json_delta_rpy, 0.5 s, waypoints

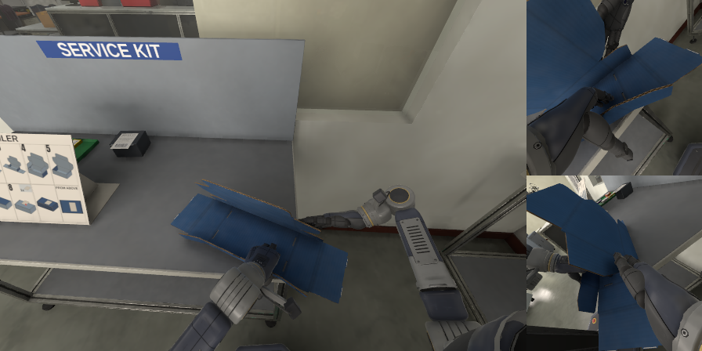R 368 -174 934, -68 55 -49, 70 68 -22, 30, tips 55 103 75, 26 143 97, 5 153 102, -17 143 100, -40 123 85. L 333 -28 864, 5 -2 -100, -89 45 -5, 96, tips 15 12 123, 21 -106 124, 4 -108 125, -12 -106 122, -28 -104 103. Base. Camera 111 -5 1476, 71 -3 -71, -5 -100 0

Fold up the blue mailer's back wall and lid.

{"right": {"position": {"x": -11.4, "y": 5.6, "z": -17.4}, "rotation": {"roll": -6.8, "pitch": -7.8, "yaw": 2.8}, "grip": 0.29, "thumb": {"thumb_x": -0.4, "thumb_y": -0.1, "thumb_z": 0.1}, "index": {"index_x": 1.0, "index_y": 0.0, "index_z": -0.1}, "middle": {"middle_x": -2.5, "middle_y": -3.3, "middle_z": 3.6}, "ring": {"ring_x": -0.8, "ring_y": 2.3, "ring_z": -4.4}, "little": {"little_x": -0.1, "little_y": -0.4, "little_z": 0.2}}, "left": {"position": {"x": -3.7, "y": 2.1, "z": -13.6}, "rotation": {"roll": 1.5, "pitch": 3.4, "yaw": 0.1}, "grip": 0.93, "thumb": {"thumb_x": -0.4, "thumb_y": 0.4, "thumb_z": -0.4}, "index": {"index_x": -0.1, "index_y": 0.0, "index_z": 0.1}, "middle": {"middle_x": 0.0, "middle_y": 11.0, "middle_z": 3.0}, "ring": {"ring_x": 0.1, "ring_y": -0.2, "ring_z": -0.1}, "little": {"little_x": -0.1, "little_y": -1.1, "little_z": -0.3}}}
